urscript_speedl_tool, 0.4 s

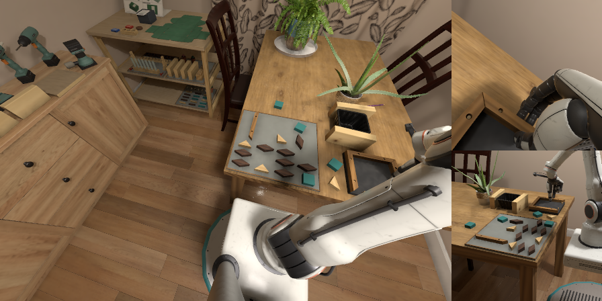R 742 625 240, 1 100 0, 97 -1 -23, 18, tips 21 46 177, 34 86 178, 10 85 179, -14 61 79, -31 60 72. Base. Camera 669, 0 85 52, 100 0 0

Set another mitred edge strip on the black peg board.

speedl(in_tool([0.000, 0.000, 0.000, 0.00, 0.00, 0.00]), a=5)
rq_move(200)
set_thumb([0.000, -0.016, 0.001])
set_index([0.000, 0.017, 0.000])
set_middle([0.000, 0.020, 0.001])
set_ring([0.001, -0.003, 0.006])
set_little([-0.002, -0.001, 0.005])
set_base([0.000, 0.000, 0.000])
